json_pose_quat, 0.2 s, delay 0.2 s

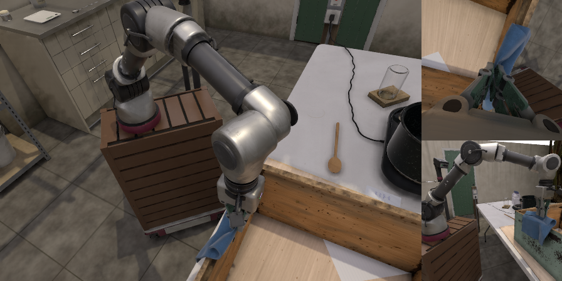R 907 127 1030, -1 0 -100, -68 -73 1, 5. Camera 1189 17 1591, -69 15 -71, 28 96 -7
{"arm": {"position": [0.907, 0.127, 1.030], "rotation": [0.002, 0.930, -0.367, -0.002], "gripper": 0.005}}

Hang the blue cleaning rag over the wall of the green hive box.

{"arm": {"position": [0.912, 0.132, 1.000], "rotation": [0.000, 0.930, -0.368, -0.001], "gripper": 0.000}}
